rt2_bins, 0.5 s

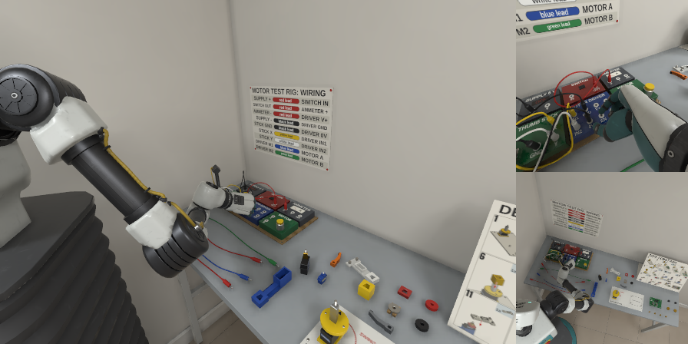R 369 -522 68, 64 -10 -76, -16 -99 0, 9, tips 15 29 124, 15 64 125, 6 44 74, -10 40 66, -22 39 59. Base. Camera -463 -476 580, 91 -11 -41, -15 -99 -7

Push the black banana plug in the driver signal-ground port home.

0 146 124 121 128 128 128 226 128 128 128 128 129 128 128 128 128 128 128 128 128 128 128 128 128 128
